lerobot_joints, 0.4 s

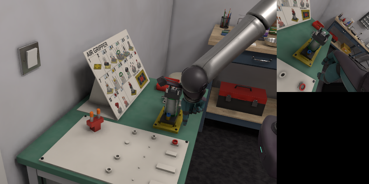R joints 4 24 36 112 -46 78 145, 419 54 78, 0 -1 -100, 0 -100 1, 18, tips 15 24 125, 15 70 126, 6 44 74, -10 40 66, -22 39 60. Torso joints 634. Base. Camera 344 881 588, 27 -85 -46, -94 -33 6
{"j1.pos": 3.8, "j2.pos": 24.4, "j3.pos": 35.9, "j4.pos": 111.8, "j5.pos": -46.1, "j6.pos": 78.0, "j7.pos": 144.6, "grip.pos": 18, "thumb_x.pos": 14.7, "thumb_y.pos": 24.1, "thumb_z.pos": 124.7, "index_x.pos": 14.9, "index_y.pos": 69.8, "index_z.pos": 126.0, "middle_x.pos": 6.1, "middle_y.pos": 43.7, "middle_z.pos": 74.0, "ring_x.pos": -9.8, "ring_y.pos": 40.0, "ring_z.pos": 66.1, "little_x.pos": -21.6, "little_y.pos": 38.9, "little_z.pos": 59.8, "t1.pos": 633.5, "forward.pos": 0.0, "left.pos": 0.0, "turn_left.pos": 0.0}

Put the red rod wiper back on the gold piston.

{"j1.pos": -5.6, "j2.pos": 34.6, "j3.pos": 35.3, "j4.pos": 103.5, "j5.pos": -47.0, "j6.pos": 81.8, "j7.pos": 152.2, "grip.pos": 18, "thumb_x.pos": 14.6, "thumb_y.pos": 24.4, "thumb_z.pos": 124.6, "index_x.pos": 14.7, "index_y.pos": 69.3, "index_z.pos": 125.9, "middle_x.pos": 6.0, "middle_y.pos": 43.8, "middle_z.pos": 74.2, "ring_x.pos": -9.8, "ring_y.pos": 40.0, "ring_z.pos": 66.0, "little_x.pos": -21.4, "little_y.pos": 38.9, "little_z.pos": 59.9, "t1.pos": 634.3, "forward.pos": -0.1, "left.pos": 0.1, "turn_left.pos": 0.0}
